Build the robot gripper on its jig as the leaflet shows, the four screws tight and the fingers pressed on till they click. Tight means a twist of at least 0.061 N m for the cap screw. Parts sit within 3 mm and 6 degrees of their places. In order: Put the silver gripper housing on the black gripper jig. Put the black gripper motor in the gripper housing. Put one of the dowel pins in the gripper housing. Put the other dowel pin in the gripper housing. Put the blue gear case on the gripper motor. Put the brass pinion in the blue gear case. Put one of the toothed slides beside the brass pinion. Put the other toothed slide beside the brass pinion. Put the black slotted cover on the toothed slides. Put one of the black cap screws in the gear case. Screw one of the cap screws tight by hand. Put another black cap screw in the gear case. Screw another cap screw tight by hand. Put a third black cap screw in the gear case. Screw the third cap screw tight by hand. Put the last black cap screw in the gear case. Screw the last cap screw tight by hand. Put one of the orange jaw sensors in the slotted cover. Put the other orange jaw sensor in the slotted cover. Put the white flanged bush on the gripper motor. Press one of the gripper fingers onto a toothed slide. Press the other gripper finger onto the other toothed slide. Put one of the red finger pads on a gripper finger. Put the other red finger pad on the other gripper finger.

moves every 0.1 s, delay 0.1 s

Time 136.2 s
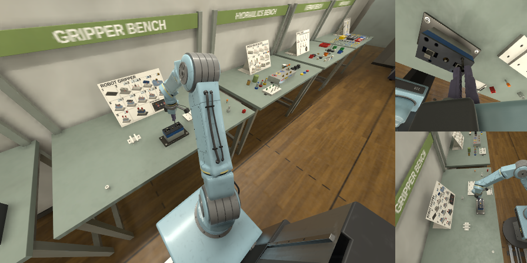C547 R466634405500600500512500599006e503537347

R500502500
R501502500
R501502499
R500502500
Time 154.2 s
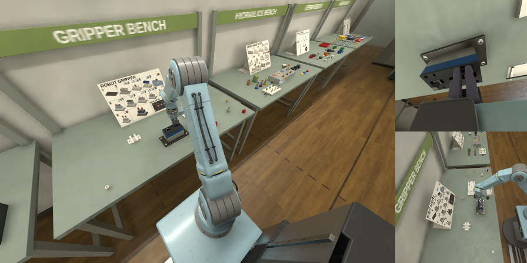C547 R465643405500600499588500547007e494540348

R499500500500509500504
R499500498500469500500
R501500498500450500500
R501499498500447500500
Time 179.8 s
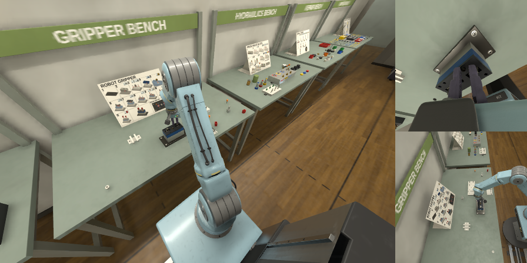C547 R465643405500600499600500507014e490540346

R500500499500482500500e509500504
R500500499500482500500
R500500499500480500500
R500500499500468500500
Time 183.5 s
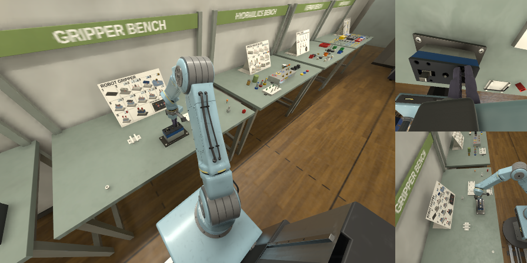C547 R466643404500600500552500586006e499540350

hold
hold
hold
hold
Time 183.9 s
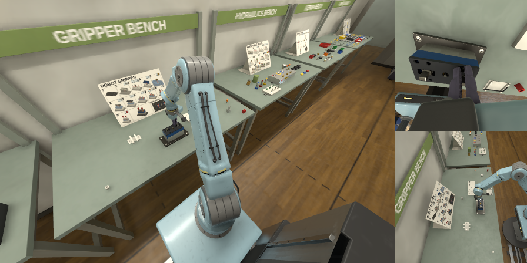C547 R466643404500600500547500588006e500540350

R500500500500501500515
R500500500500501500509
hold
hold
hold
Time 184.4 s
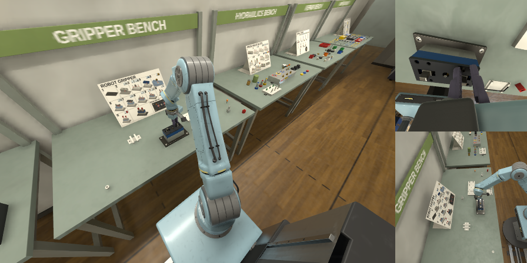C547 R466643404500600500548500588016e500540350

hold
R500499500
R500498500
R502493502
R505488508501500500508
R514488523501500501500
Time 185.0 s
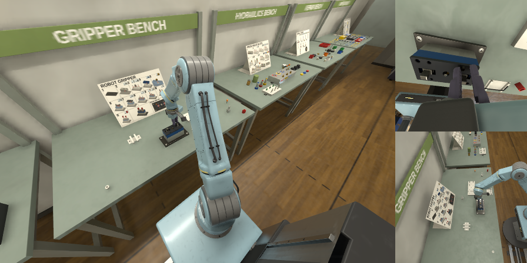C547 R466642404500600500548500588015e500539349

R522492537
R529498548501500502500
R532501553
R533503554501501503500
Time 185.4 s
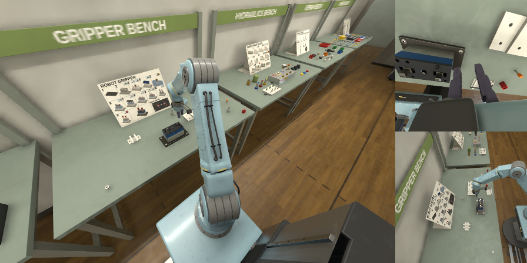C547 R475638419498600501548500588024e505543355

R533504555502501503500
R533505554502500503500
R532506553502500503500
R529510547
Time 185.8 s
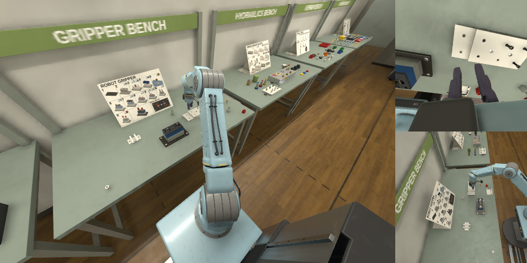C547 R489640443494600503549500587024e513557368

R525513540501500501500
R518516531501500501500
R512518519
R505513509
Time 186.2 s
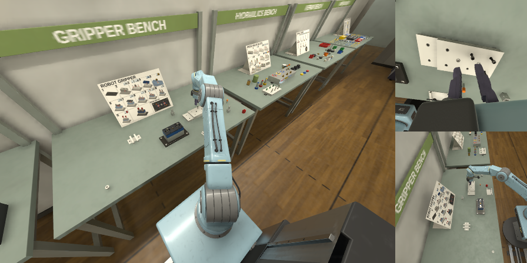C547 R500645460492600504549501587024e516577379

hold
R500500501
hold
hold
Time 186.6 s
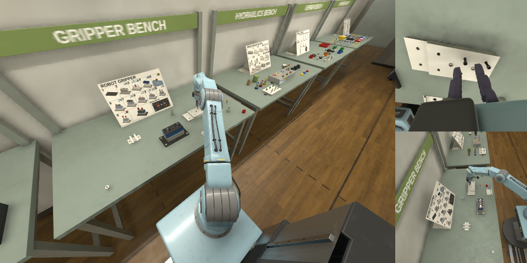C547 R502649463491600504549500587024e517582381

hold
hold
R500505500
R501510500
R501513501
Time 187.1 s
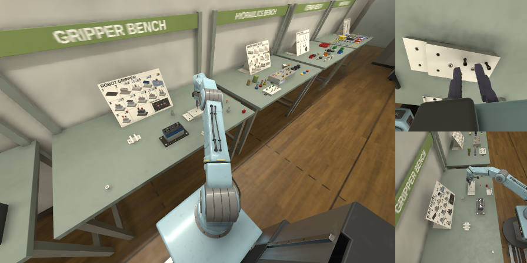C547 R502650463492600504549500587024e517582381

R500511501
R500508502
R500504502
R501502502
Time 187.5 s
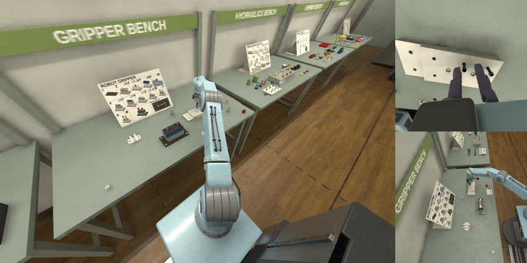C547 R502654463491600504549500587024e517585382

hold
R500500500
R500500500500500501476
hold
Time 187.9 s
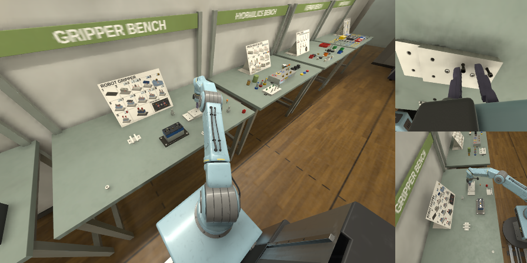C547 R502655464491600504549500587024e517586382

R500500500
hold
hold
hold
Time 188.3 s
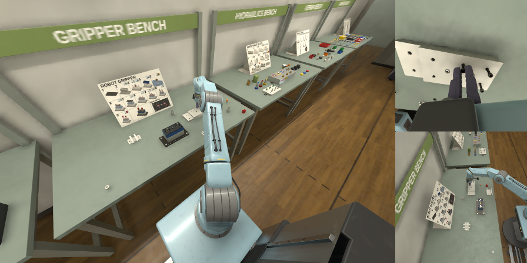C547 R502655464491599504549501587007e517586382

hold
hold
R500491500
R500479499500499499500
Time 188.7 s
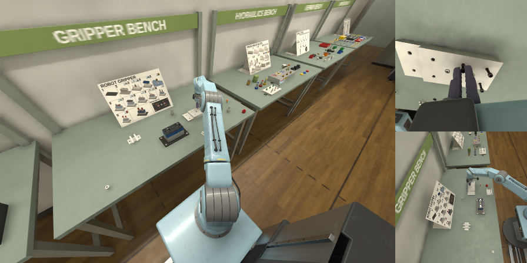C547 R502654464491599504549501587007e517586382

R499464496500498499500
R496454492500497500500
R489452480500495500500
R482457468500494500500
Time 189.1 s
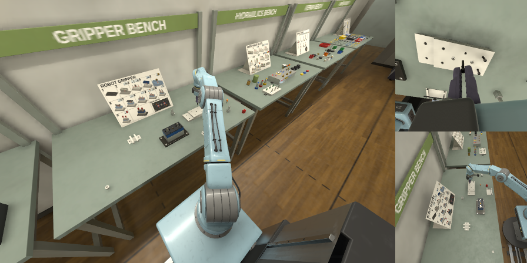C547 R501638461491600505546500589007e516578379

R478469460500493500500
R478482457499493500500
R475492453499493500500
R473496449500492500500
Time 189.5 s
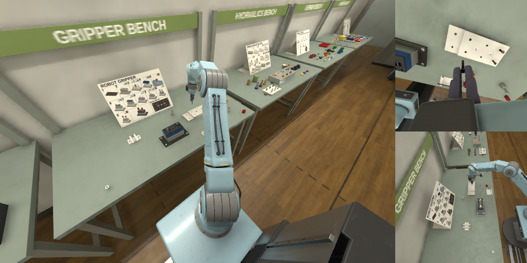C547 R491626444491600503536500593007e515555367

R471499446500491500500e499466468
R471500444500491500500
R472500446499491500500
R471499446499491500500
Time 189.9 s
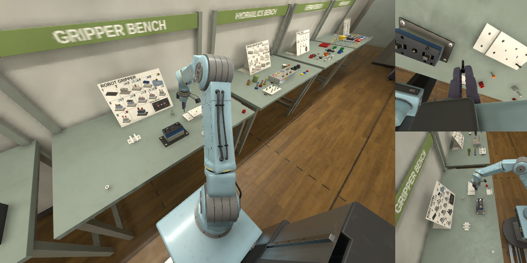C547 R479625420490599503523500597007e514540352

R471501446499492500500
R472504446500493500500
R474508451500494500500
R478511460500496500500
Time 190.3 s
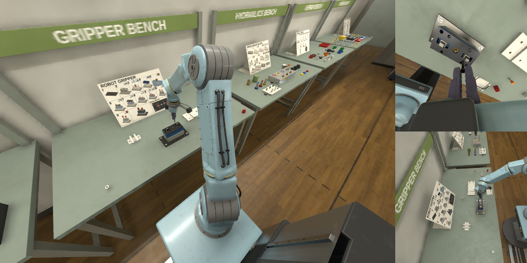C547 R466626396490599501512500599007e510531340

R485514473499497500500
R493516486
R498513496
hold
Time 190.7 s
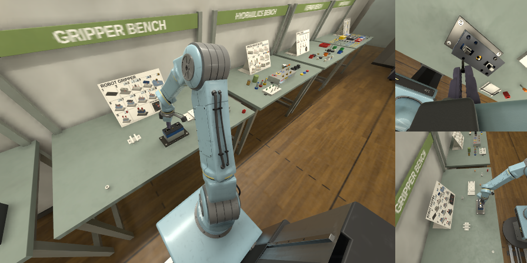C547 R461633386490600500508501600007e507529337

hold
hold
hold
R500500500
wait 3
R501501500
R501502500
R501503501
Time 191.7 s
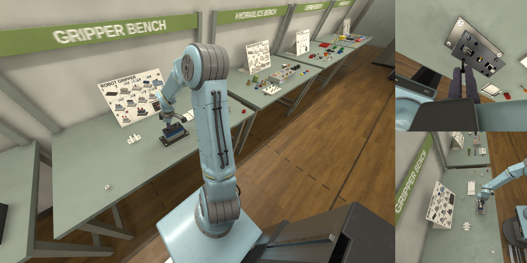C547 R461633386490599500508501600007e506529337

R501503501
R501503500
R501503500
R500502500
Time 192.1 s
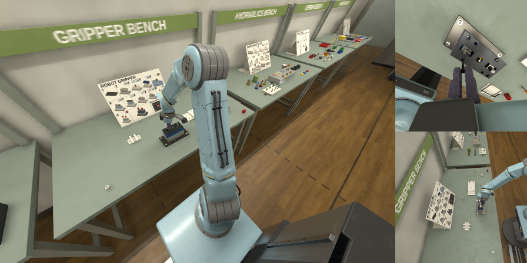C547 R461634387490599500508501600007e506530338

R500502500
R500503500
R500503500
hold
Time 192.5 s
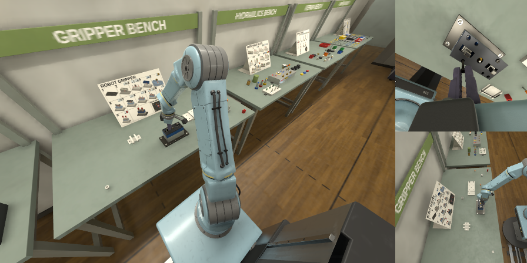C547 R461636387490599500508501600007e506530339

R500501499
R500502500
R500502500
R500502500
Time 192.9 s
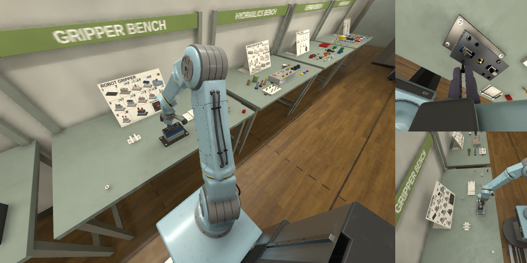C547 R461636386490599500508501600007e506531339

R500502500
R500504500
R500505500
R500505500
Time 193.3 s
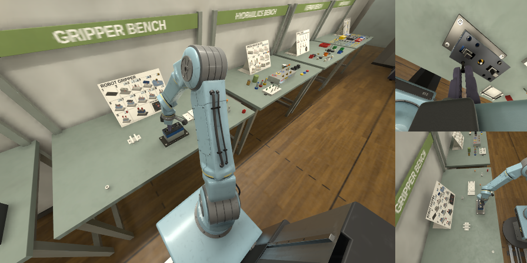C547 R461638386490599500508501600007e506531340

R500505500
R500505500
R500506500
R500506500
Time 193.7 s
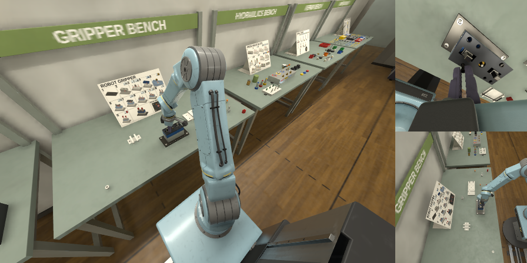C547 R461640386490599500508501600007e505532341

R500505500
R500503500
R500503500
hold
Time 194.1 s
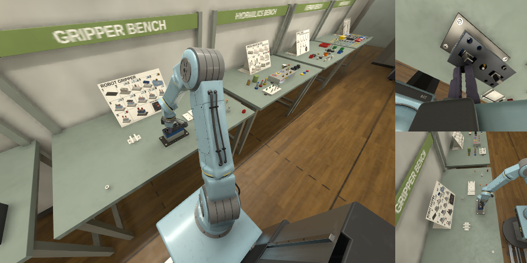C547 R461642387490599500508501600007e505533342

R500502500
hold
hold
R499501499500494497514
